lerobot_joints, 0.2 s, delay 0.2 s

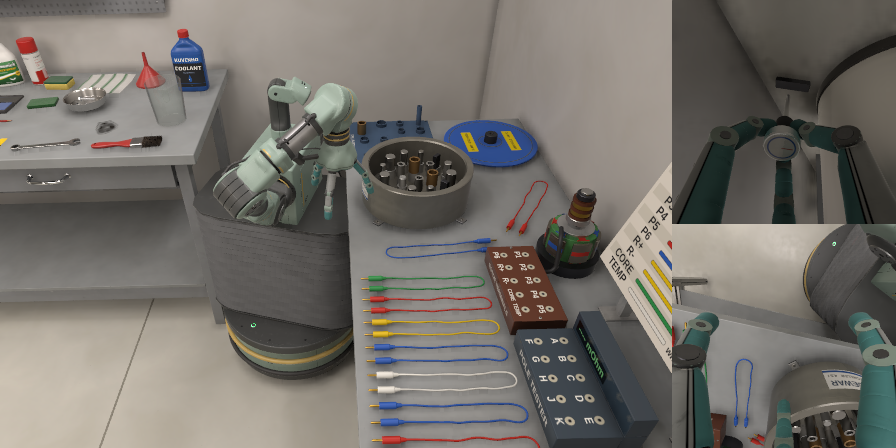R joints 166 50 -118 98 -112 162 66, 289 -318 986, 0 0 -100, 0 100 0, 142, tips 0 -82 147, 71 41 147, -71 41 147. L joints -9 56 -56 44 -117 49 -87, -24 642 145, -45 14 -88, 40 -85 -34, 15, tips 0 16 145, 14 -9 145, -12 -7 144. Torso joints 6. Base. Camera 576 -1293 1707, -23 75 -63, 96 27 -2
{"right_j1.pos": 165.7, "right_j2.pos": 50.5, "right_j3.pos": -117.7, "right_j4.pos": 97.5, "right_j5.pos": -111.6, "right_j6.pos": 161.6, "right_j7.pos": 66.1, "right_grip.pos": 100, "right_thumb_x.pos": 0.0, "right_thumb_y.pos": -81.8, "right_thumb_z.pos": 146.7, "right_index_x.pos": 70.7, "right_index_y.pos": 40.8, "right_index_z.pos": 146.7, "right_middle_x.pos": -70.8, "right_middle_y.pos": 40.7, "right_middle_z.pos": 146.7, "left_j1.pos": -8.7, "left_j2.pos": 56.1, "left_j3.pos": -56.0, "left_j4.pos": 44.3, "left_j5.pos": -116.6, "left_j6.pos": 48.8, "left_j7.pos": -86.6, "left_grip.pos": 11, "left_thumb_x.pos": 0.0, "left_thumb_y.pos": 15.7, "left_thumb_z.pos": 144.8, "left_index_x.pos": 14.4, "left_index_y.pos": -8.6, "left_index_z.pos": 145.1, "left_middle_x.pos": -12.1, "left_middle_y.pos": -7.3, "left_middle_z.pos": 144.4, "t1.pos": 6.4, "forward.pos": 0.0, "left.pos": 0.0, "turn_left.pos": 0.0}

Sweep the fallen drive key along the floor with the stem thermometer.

{"right_j1.pos": 165.7, "right_j2.pos": 50.5, "right_j3.pos": -117.7, "right_j4.pos": 97.6, "right_j5.pos": -111.6, "right_j6.pos": 161.6, "right_j7.pos": 66.1, "right_grip.pos": 100, "right_thumb_x.pos": 0.0, "right_thumb_y.pos": -81.8, "right_thumb_z.pos": 146.7, "right_index_x.pos": 70.7, "right_index_y.pos": 40.7, "right_index_z.pos": 146.8, "right_middle_x.pos": -70.7, "right_middle_y.pos": 40.7, "right_middle_z.pos": 146.8, "left_j1.pos": -9.7, "left_j2.pos": 55.3, "left_j3.pos": -55.8, "left_j4.pos": 43.6, "left_j5.pos": -116.2, "left_j6.pos": 47.4, "left_j7.pos": -86.3, "left_grip.pos": 0, "left_thumb_x.pos": 0.0, "left_thumb_y.pos": -6.3, "left_thumb_z.pos": 131.8, "left_index_x.pos": -12.6, "left_index_y.pos": 9.3, "left_index_z.pos": 124.1, "left_middle_x.pos": 13.8, "left_middle_y.pos": 8.7, "left_middle_z.pos": 124.5, "t1.pos": 6.4, "forward.pos": 0.2, "left.pos": 0.0, "turn_left.pos": 0.0}
